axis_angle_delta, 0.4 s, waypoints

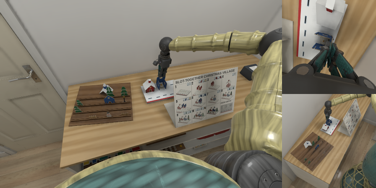R 738 -466 119, -1 0 -100, 99 -14 -1, 2. Base. Head -24 49. Camera 122 -33 741, 61 -26 -75, -40 -92 0

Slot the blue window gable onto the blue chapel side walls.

position: 0.1 0.0 -0.4; gripper: 0.0
base: 0.0 0.0 0.0
